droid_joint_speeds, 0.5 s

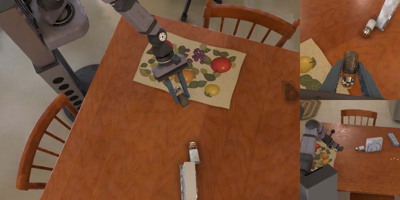R joints 51 41 97 -79 23 107, 358 -531 75, 5 -67 -74, -100 -5 -2, 38. Torso joints 716. Camera 115 -861 1166, 11 33 -94, 90 -44 -5

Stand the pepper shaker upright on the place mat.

[0.00, -0.10, -0.11, 1.29, 0.12, -1.13, 0.85, 0.000]
